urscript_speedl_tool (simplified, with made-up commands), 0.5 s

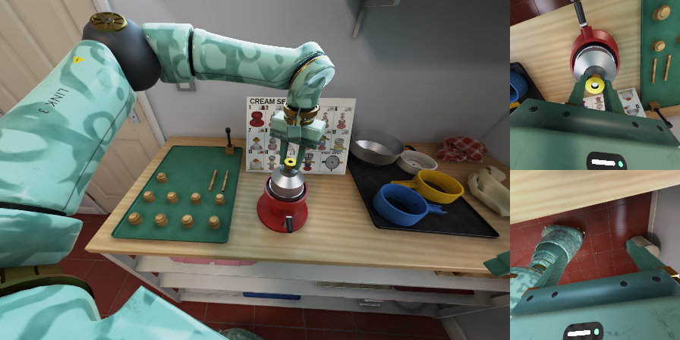R 441 293 90, 0 100 0, 100 0 -2, 110. L 94 291 343, 0 100 0, -86 0 51, 31. Base. Head 23 43. Camera 509, 0 68 73, 100 0 0

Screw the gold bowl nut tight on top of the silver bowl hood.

right: speedl(in_tool([0.000, 0.000, 0.000, 0.00, 0.00, 0.00]), a=5)
right: rq_move(0)
left: speedl(in_tool([0.002, 0.000, 0.000, 0.00, 0.00, 0.01]), a=5)
left: rq_move(157)
set_base([0.000, 0.000, 0.000])
set_head([0.00, 0.00])
